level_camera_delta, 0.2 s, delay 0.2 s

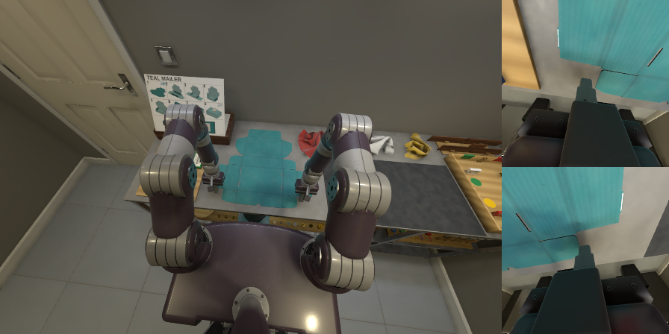R 250 813 323, -2 98 -19, 99 0 -11, 0. L -178 814 369, -2 98 -19, 99 0 -11, 0. Base. Head 6 58. Camera 851, 0 85 53, 100 0 0

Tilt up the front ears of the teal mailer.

R500504499 L502505499 B500500500
